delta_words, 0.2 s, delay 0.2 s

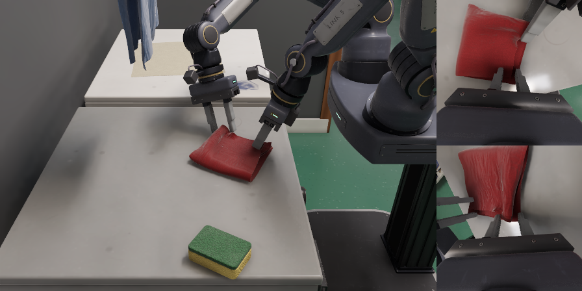R 13 563 930, 24 91 -34, -89 34 31, 38. L 98 557 869, -37 93 9, 33 4 94, 26. Camera 590, 0 55 83, 100 0 0

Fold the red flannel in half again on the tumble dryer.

R right 0 L left 2 down 2 near 4 tipaway 0 close 10
